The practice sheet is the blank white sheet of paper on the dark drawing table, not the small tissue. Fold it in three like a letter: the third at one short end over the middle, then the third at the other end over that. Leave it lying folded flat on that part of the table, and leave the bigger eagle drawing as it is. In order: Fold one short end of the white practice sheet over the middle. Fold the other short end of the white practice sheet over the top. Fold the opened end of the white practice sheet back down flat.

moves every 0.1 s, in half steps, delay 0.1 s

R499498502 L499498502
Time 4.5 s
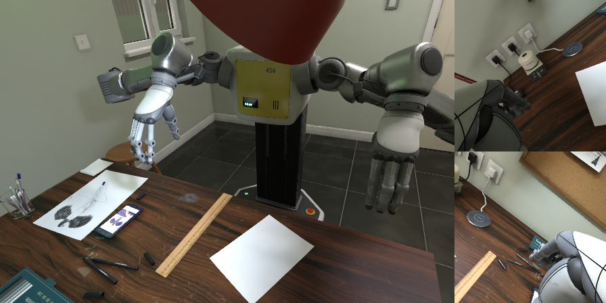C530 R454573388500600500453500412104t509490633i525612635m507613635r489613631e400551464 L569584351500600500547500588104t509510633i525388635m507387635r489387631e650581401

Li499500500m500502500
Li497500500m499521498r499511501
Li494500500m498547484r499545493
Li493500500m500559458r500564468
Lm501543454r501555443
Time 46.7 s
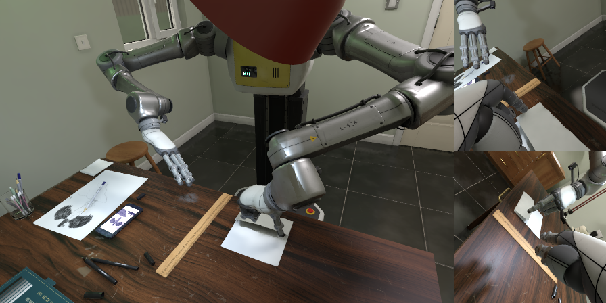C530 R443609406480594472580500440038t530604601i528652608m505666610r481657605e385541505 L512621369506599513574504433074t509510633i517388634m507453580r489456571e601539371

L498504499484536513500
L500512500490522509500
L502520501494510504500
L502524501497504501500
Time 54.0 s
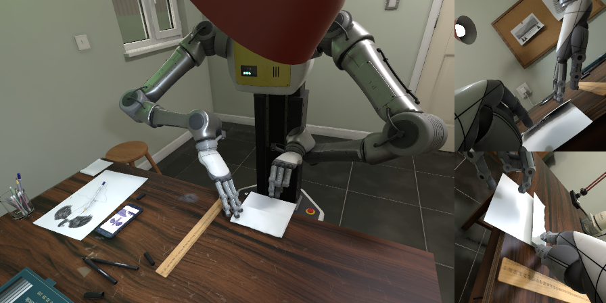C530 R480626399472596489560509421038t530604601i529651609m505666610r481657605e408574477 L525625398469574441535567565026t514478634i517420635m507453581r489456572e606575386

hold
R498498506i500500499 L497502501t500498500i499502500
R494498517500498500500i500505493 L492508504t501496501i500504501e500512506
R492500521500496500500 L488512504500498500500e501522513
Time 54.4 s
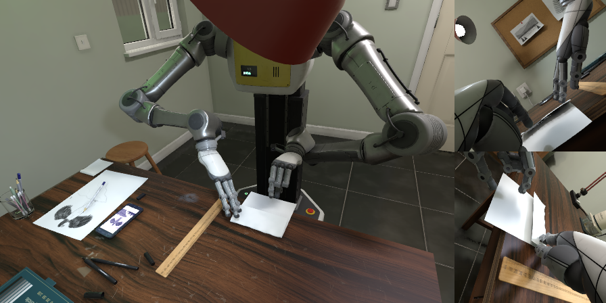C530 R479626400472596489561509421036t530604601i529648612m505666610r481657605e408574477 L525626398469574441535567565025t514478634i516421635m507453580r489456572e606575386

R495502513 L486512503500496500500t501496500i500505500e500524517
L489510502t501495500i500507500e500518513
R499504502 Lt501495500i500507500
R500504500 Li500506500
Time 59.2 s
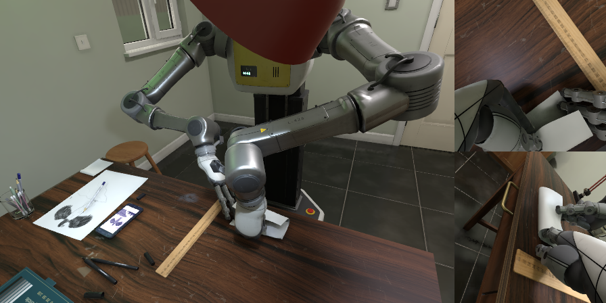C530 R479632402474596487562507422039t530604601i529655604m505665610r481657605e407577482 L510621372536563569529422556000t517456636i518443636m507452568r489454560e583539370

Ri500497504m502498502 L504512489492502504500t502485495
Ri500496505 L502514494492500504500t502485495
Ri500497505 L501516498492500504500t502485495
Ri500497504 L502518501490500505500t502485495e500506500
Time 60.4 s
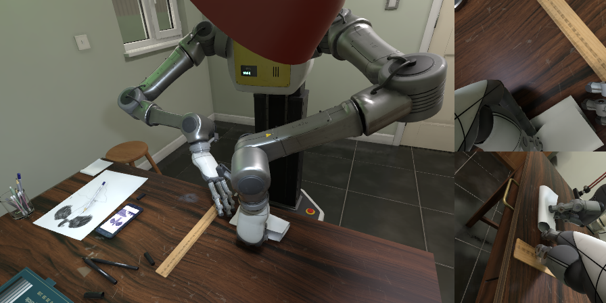C530 R473630405473596489562508422038t530604601i529653607m505665611r481657605e404574485 L510627369533571562533429562000t517458636i518445635m507452568r489454560e585540370

R467478526497494501500 Lt502483495
R493440525492482499500 L503504503t502482494
R514408524488472498500 Lt502482494
R523398523486468497500e464428506 Lt502482494
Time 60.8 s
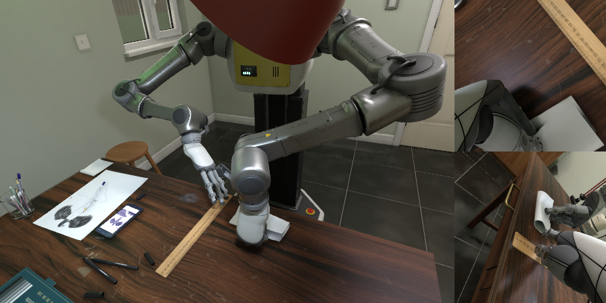C530 R469622410474595482568505427039t530604601i529655605m505665610r481657605e397568492 L510627369533571562533429562000t517459636i518446635m507452568r489454560e585540370

R518418520490474498500 Lt502482494
R511458510496486499500 Lt502482494
Lt502482494
R502498501500500500500 Lt502482494
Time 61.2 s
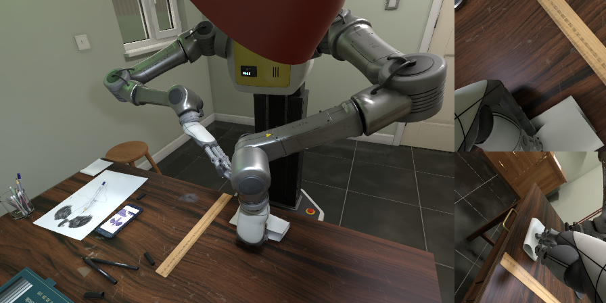C530 R472609413479594473579500438039t530604601i529655605m505665610r481657605e392557493 L510627369533571562533429562000t517459636i518446635m507452568r489454560e585541370

Lt502482494
Lt502482494
Lt502482494
Lt502482494
R503500499 Lt502482494
Lt502482494
Lt502482494
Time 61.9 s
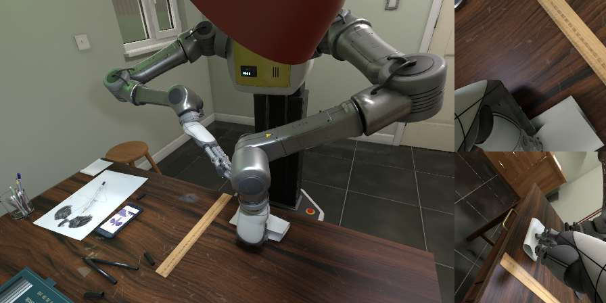C530 R472609412479594473579500438039t530604601i529655605m505665610r481657605e392557493 L510627369533571562533429562000t517459636i518446635m507452568r489454560e585541370

Lt502482494
Lt502482494
Lt502482494
Rt498493508i498496505m500494506r500499501 Lt502482494
Rt492464527i494484516m499459524r501478517 Lt502482494
Rt485427536i491472523m499406513r504429523 Lt502482494
Rt482403525i490464523m501395474r507395490 Lt502482494
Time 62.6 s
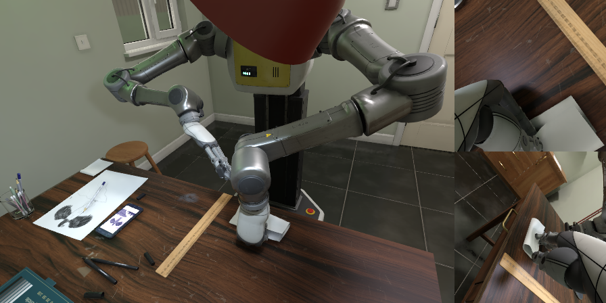C530 R472609412479594473579500438041t526586618i525646615m504641628r481644616e392557493 L510627369533571562533429562000t517459636i518446635m507452568r489454560e585541370

Rt486418508i493472515m503427451r507412454 Lt502482494
Rm502473459r504457449 Lt502482494
Rt497479495m501495485 Lt502482494
Rm500498493r501499492 Lt502482494
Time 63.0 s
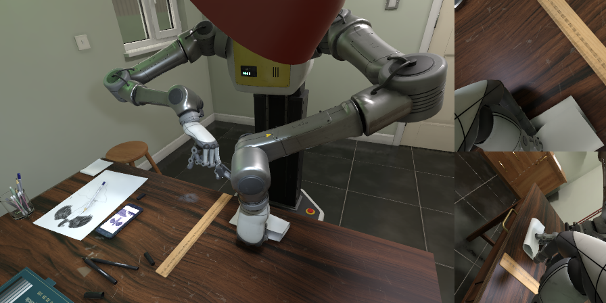C530 R472609412479594473579500438067t510497635i516614634m506549588r488543583e392557493 L510627369533571562533429562000t517459636i518446635m507452568r489454560e585541370

Rm500499495r500500494 Lt502482494
Rm500500496 Lt502482494
Rt500499500 Lt502482494
Lt502482494
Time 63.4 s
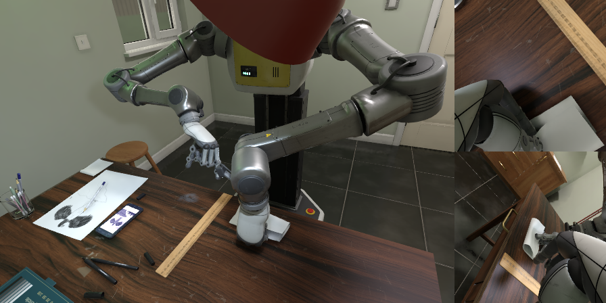C530 R472609412479594473579500438074t509490633i516612634m506547580r489543572e392557493 L510627369533571562533429562000t517459636i518446635m507452568r489454560e585541370

Lt502482494
Lt502482494
Lt502482494
Lt502482494
Lt502482494
Lt502482494
Lt502482494
Lt502482494
Lt502482494
Lt502482494
Lt502482494
Lt502482494
Lt502482494
Lt502482494
Lt502482494
Lt502482494
Lt502482494
Lt502482494
Lt502482494
Lt502482494
Lt502482494
Lt502482494
Lt502482494
Lt502482494
Lt502482494
Lt502482494
Lt502482494
Lt502482494
Lt502482494
Lt502482494
Lt502482494
Lt502482494
Lt502482494
Lt502482494
Lt502482494
Lt502482494
Lt502482494
Lt502482494
Lt502482494
Lt502482494
Lt502482494
Lt502482494
Lt502482494
Lt502482494
Lt502482494
Lt502482494
Lt502482494
Lt502482494
Lt502482494
Lt502482494
Lt502482494
Lt502482494
Lt502482494
Lt502482494
Lt502482494
Lt502482494
Lt502482494
Lt502482494
Lt502482494
Lt502482494
Lt502482494
Lt502482494
Lt502482494
Lt502482494
Lt502482494
Lt502482494
Lt502482494
Lt502482494
R521502491497498501500 Lt502482494
R553508471493496502500 Lt502482494
R579514454490494503500 Lt502482494
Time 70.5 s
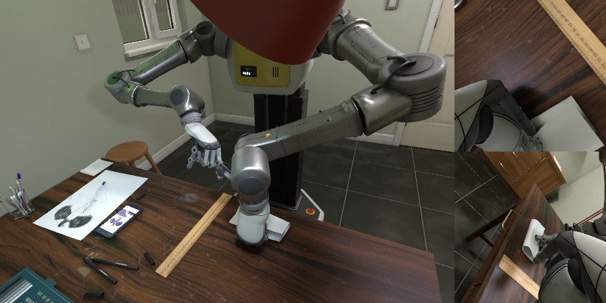C530 R475609411479593471579499439074t509490633i516612634m506547580r489543572e393558491 L510627369533571562533429562000t517459636i518446635m507452568r489454560e585541370

R587514449488494504500 Lt502482494
R587512449488494504500 Lt502482494
R587512449488494504500 Lt502482494
R585514448488494504500e569536434 Lt502482494
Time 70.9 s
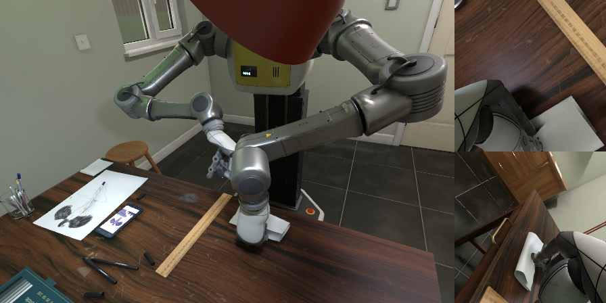C530 R492612400478590464582497443074t509490633i516612634m506547580r489543572e405569476 L510627369533571562533429562000t517459636i518446635m507452568r489454560e585541370

R583516447488494504500e571530439 Lt502482494
R576518443489496502500e569526446 Lt502482494
R565524439493496502500 Lt502482494
R547530443496498500500 Lt502482494
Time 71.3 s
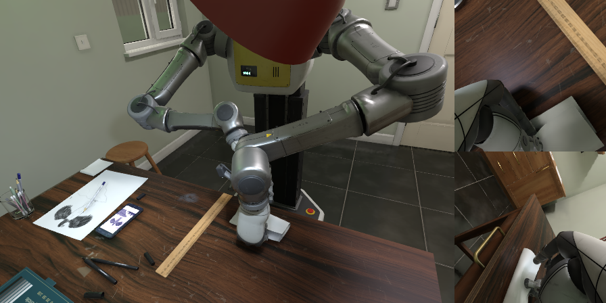C530 R509616388477587457584495445074t509490633i516612634m506547580r489543572e420576463 L510627369533571562533429562000t517459636i518446635m507452568r489454560e585541370

R529534455 Lt502482494
R515534471 Lt502482494
R505530487 Lt502482494
R499526497 Lt502482494
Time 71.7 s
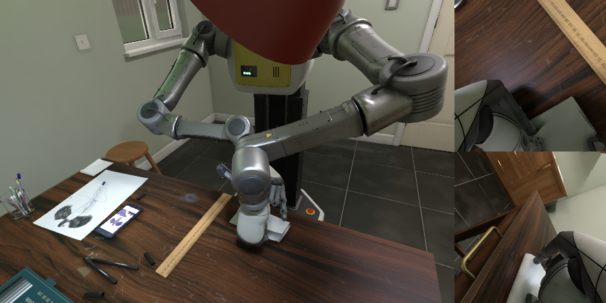C530 R515623379477587456584495446074t509490633i516612634m506547580r489543572e430579458 L510627369533571562533429562000t517459636i518446635m507452568r489454560e585541370

R497522501 Lt502482494
R497516501 Lt502482494
Lt502482494
R501494503 Lt502482494
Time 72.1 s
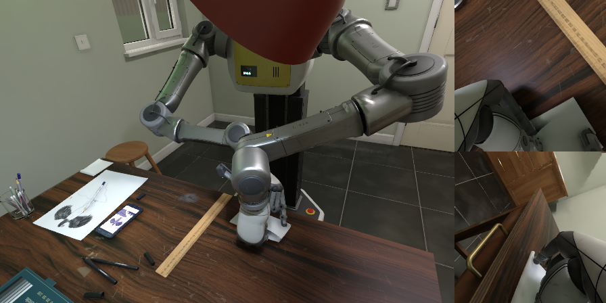C530 R515628379477586455584495446074t509490633i516612634m506547580r489543572e431582459 L510627369533571562533429562000t517459636i518446635m507452568r489454560e585541370

R499482502i501500500 Lt502482494
R515480495 Lt502482494
R540486485 Lt502482494
R560492475 Lt502482494
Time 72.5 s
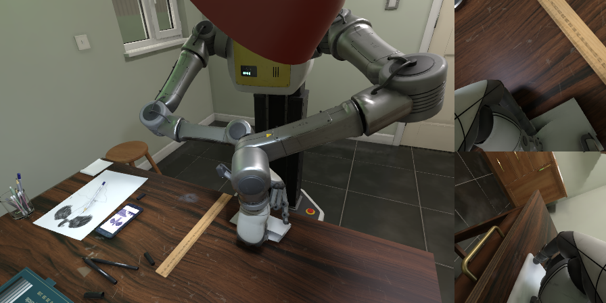C530 R517625378477587455584494446074t509490633i517612634m506547580r489543572e431581458 L510627369533571562533429562000t517459636i518446635m507452568r489454560e585541370

R567494474 Lt502482494
R552502481 Lt502482494
R524516492e525504490 Lt502482494
R504520500 Lt502482494
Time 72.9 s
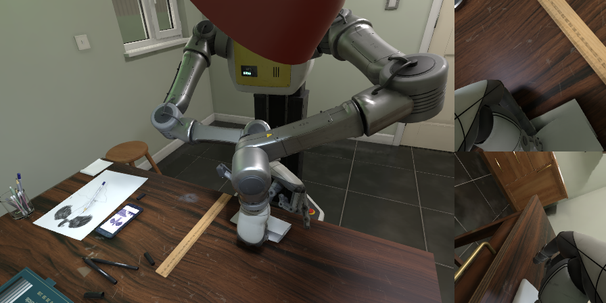C530 R529625373477587456584495446074t509490633i517612634m506547580r489543572e443582452 L511627369533571562533429562000t517459636i518446635m507452568r489454560e585541370

Lt502482494
L500504504t502482494
Lt502482494
R499500502 Lt502482494
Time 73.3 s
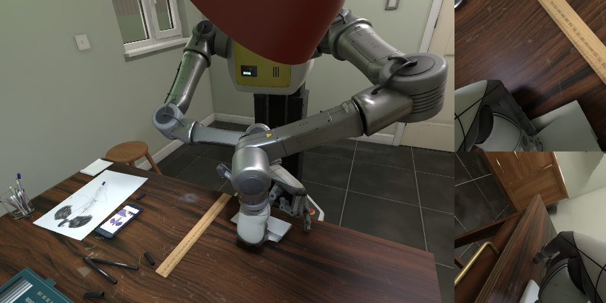C530 R529627373477586455584495446074t509490633i517612634m506547580r489543572e443582452 L511627369533571562533429562000t517459636i518446635m507452568r489454560e585541370

Lt502482494
Lt502482494
Lt502482494
L500504504498500499500t502482494
Rt500501500 L500500504495500502500t501487496i501507498m500500502r500501502
L502494505492500504500t500497498i500497500m500501507r500503506
L502490505492500505500t499505498i498489500m500501508r500502507
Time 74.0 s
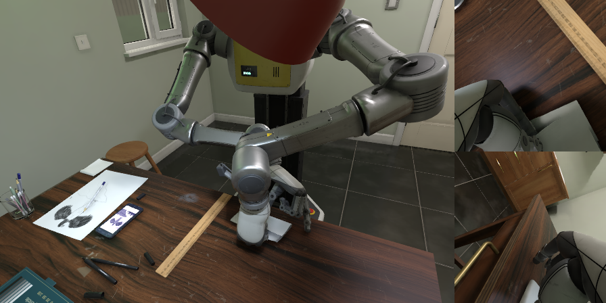C530 R529627373477586455584495446074t509490633i517612634m506547580r489543572e443582452 L511627369533572561534430563000t517459636i518446635m507452568r489454560e586540370

L500488504492500505500t499507498i498485501m500500507r500501506
L499488504492500504500t499508499i499489500m500500502r500500506
Rt500502500 L499488504492500504500t499504500m500500502
Rt501503500 Lm500500502
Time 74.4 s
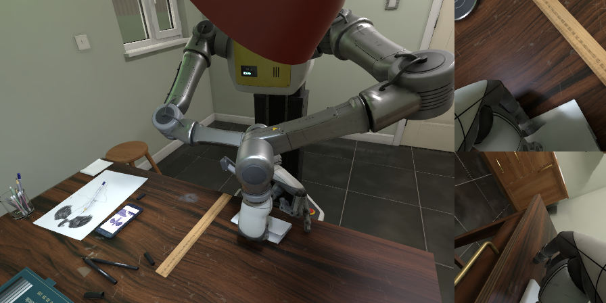C530 R529627373477586455584495446073t509490633i517612634m506547580r489543572e443582452 L511625369530576557536435567005t516464634i517435635m507452577r489456568e589539370

Rt501504500 L501494503497500501500i499499500
L499496502497500501500i500501500m500500502
L499496502497500501500
Rt500501501 L495498496
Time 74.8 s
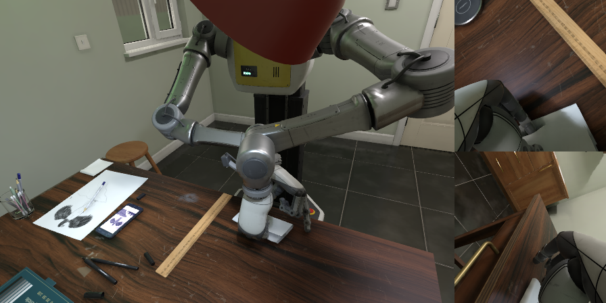C530 R529628373477587456584495446070t509493633i517612634m506547580r489543572e443582452 L511624369530578555537438569007t516466634i517432635m507452579r489456571e590538370

L490498486i500501500
L486498480
L486496480
L486490480
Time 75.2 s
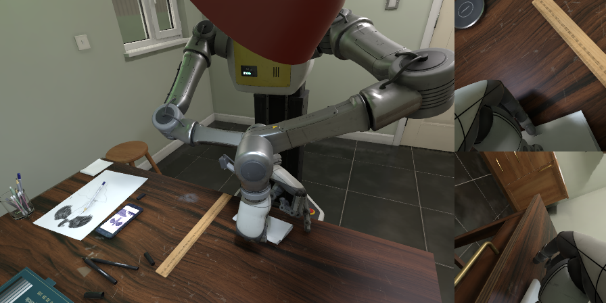C530 R529628373477586455584495446069t509494633i517612634m506547580r489543572e443582452 L509624366529579554537438569007t516466634i517434635m507452580r489456571e588539370

R499496502 L484482479
R499486502 L484472479
R499474502 L486466480
R499476502t500498500 L492474486
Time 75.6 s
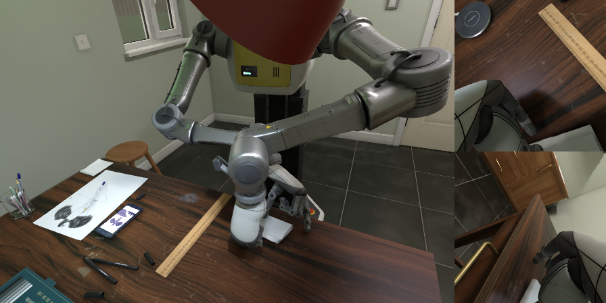C530 R529627373477587456584495446069t509494634i517612634m506547580r489543572e443582452 L506622362529579554537438569007t516466634i517434635m507452580r489456571e585537369

R499488502t499496500 L495486496
L499496502
hold
hold
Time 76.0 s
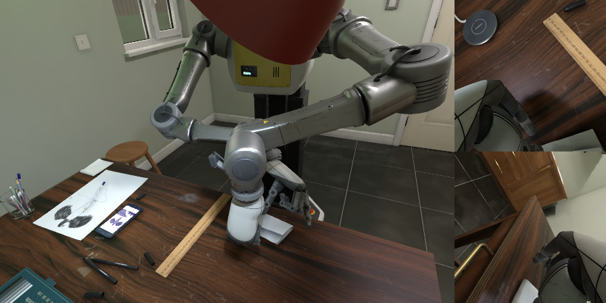C530 R529624373477586455584495446073t509490633i517612634m506547580r489543572e443581451 L505618359529579554537438569007t516466634i517434635m507452580r489456571e584536369

hold
R499498504t500499500
hold
R499498504
hold
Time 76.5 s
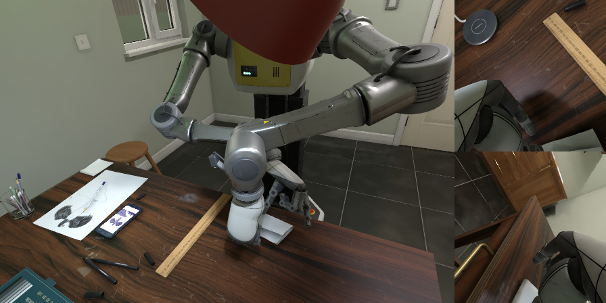C530 R529624373477587455584495446073t509490633i517612634m506547580r489543572e443581451 L505618359529579554537438569007t516466634i517434635m507452580r489456571e584536369

hold
hold
R506484517 L498492506493516506500t499502500i499497500
R514472531 L495484509489534513500t499506500i499494500
R512468536 L496480511486542516500t498509500i499491500e520488499
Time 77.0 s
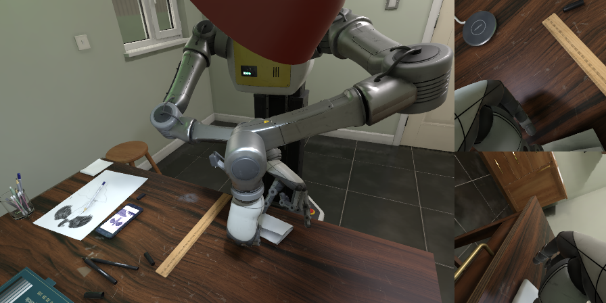C530 R529623374477587456584495446074t509489633i517612634m506547580r489543572e442581451 L505617359530580552541440569007t516466634i517433635m507452580r489456571e585535369

R504474536 L496480511487542517500t498510500i500489500
R487484536 L496480511488542515500t498511500i500488500
R472492535 L494480511488540515500t498511500i500488500
R463498536 L496482511486540514500t498511500i500489500
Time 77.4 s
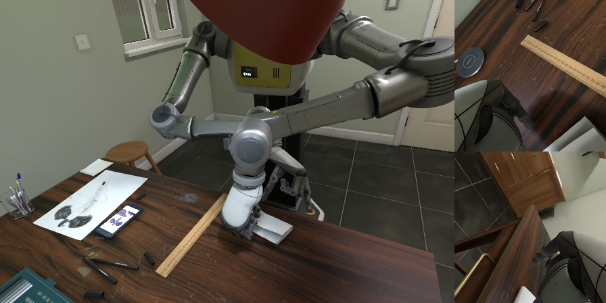C530 R530618381477586455584494446074t509489633i517612634m506547580r489543572e440581452 L504614360534588533567453557024t514477634i516421635m507452580r489456571e590533369

R462500535e461496526 L498484510487540517500t498511500i500489500
R462502535 L500486513492540516500t498511500i500489500
R462500535 L503490514498540516500t498511500i500489500
R462500535 L507498515505540517500t498511499i500489500
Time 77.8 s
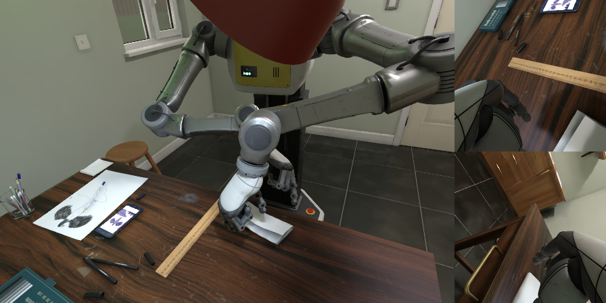C530 R522618388477586455584494446074t509489633i517612634m506547580r489543572e432581458 L503611361531594516586466538045t512491634i516407635m507452580r489456571e596532370

R464500534 L508504518513538516500t498511499i500489500
R477500521 L512508519518538515500t498511499i500491499
R490500509 L512508519520538516500t498509499i500492499
L512508519522538516500
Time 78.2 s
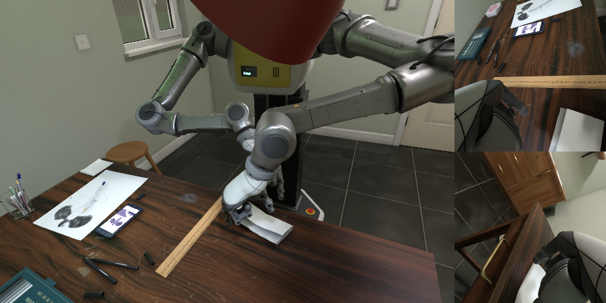C530 R515618394477586455584494446074t509489633i517612634m506547580r489543572e425582464 L505612365524596514596475509066t510505634i516393635m507452580r489456571e601533371

L512510519522538515500
L512510519520538514500t500501500
L511510521520538514500
L511508523522538515500
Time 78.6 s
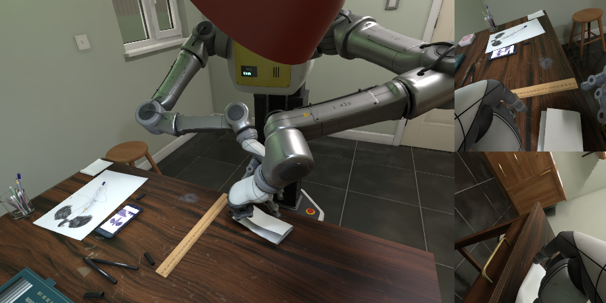C530 R515618394477586455584495446074t509489633i517612634m506547580r489543572e425582464 L507614368518596522597487478074t509510633i516388634m507452580r489456571e603537371

L509508521520536514500
L505504515514524509500
Le485508499
hold
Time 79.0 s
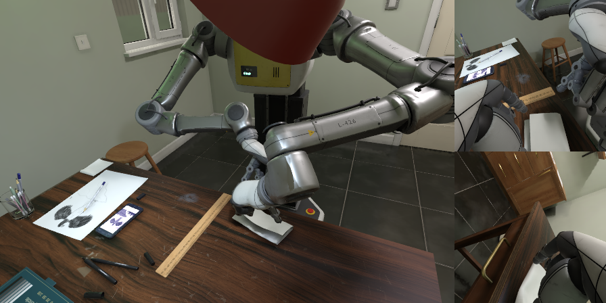C530 R515618394477587455584495446074t509489633i517612634m506547580r489543572e425582464 L509616372514594530589501455074t509510633i516388634m507452580r489456571e601544372

L499498502
R499498502
hold
hold
hold
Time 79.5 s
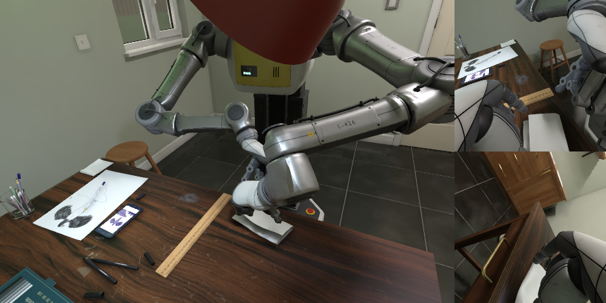C530 R515618394477587455584495446074t509489633i517612634m506547580r489543572e425582464 L509616372515594531589501454074t509510633i516388634m507452580r489456571e600543372

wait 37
L508508501500518500500
L515518501498534499500
L510522502501530498500
L504520501501516498500
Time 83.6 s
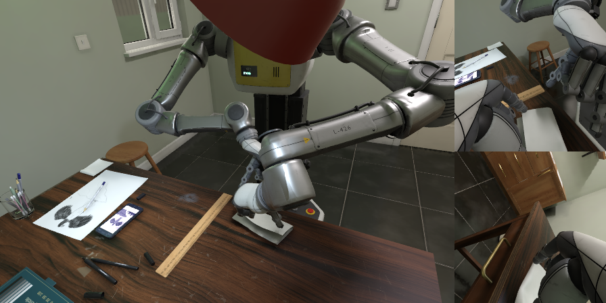C530 R515618394477587455584495446074t509489633i517612634m506547580r489543572e425582464 L511619372519594528581501442074t509510633i516388634m507452580r489456571e598545372

L503520503
L501520503498502499500
L499520502
L499520502
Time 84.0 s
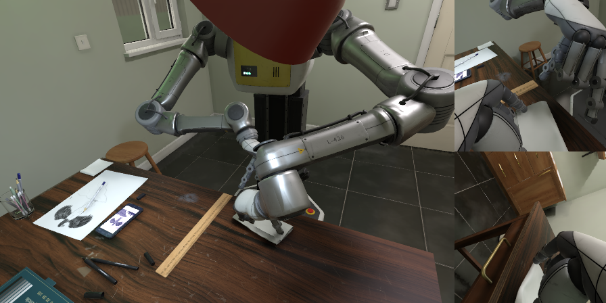C530 R515618394477586455584495446074t509489633i517612634m506547580r489543572e425582464 L512623372521594527578500438074t509510633i516388634m507452580r489456571e595548372

L499522502e489512502
L499520502e489506500
L499510504e491506501
L501506503e495510502
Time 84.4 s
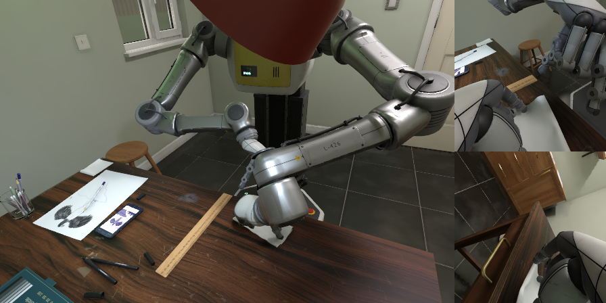C530 R515618394477586455584495446074t509489633i517612634m506547580r489543572e425582464 L512627372521594527579500438075t509511633i516388634m507452580r489456571e593550372

Le495510502
Lt500498501
hold
hold
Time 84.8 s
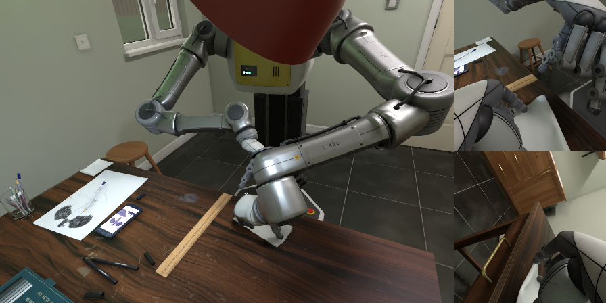C530 R515618394477586455584495446074t509489633i517612634m506547580r489543572e425582464 L512627372522594526579499438075t509511633i516388634m507452580r489456571e593550373

hold
hold
hold
Lt500498501
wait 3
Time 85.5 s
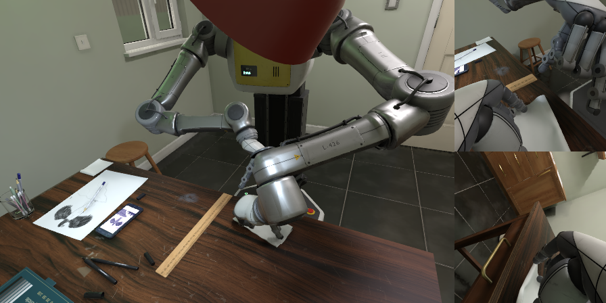C530 R515618394477586455584495446074t509489633i517612634m506547580r489543572e425582464 L512627372522594526579499438075t509511633i516387634m507452580r489456571e593550373

hold
hold
Li500501500
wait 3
Lt500497501i500502501
Li500504501
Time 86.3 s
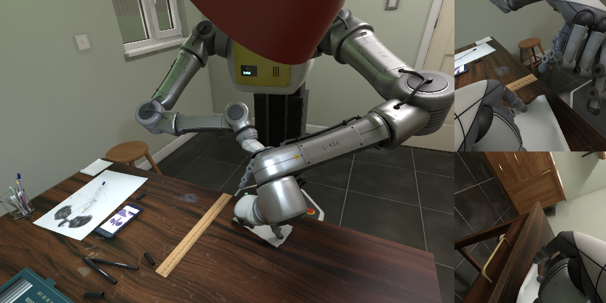C530 R515618394477586455584495446074t509489633i517612634m506547580r489543572e425582464 L512627372522594526579498438075t509511633i516388634m507452580r489456571e593550373

Li500505501
Li500505501
Li500505501
Li500505502
Li500506502
